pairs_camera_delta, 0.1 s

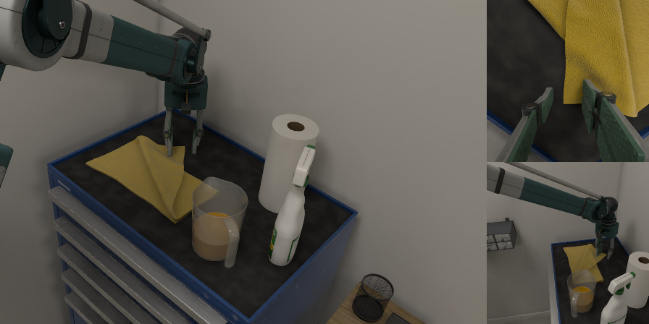R -173 -50 1351, -13 79 60, -99 -5 -15, 54. Camera 1776, 13 -79 -60

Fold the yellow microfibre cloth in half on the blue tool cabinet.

position x=-4 y=+4 z=+2 grip=-16
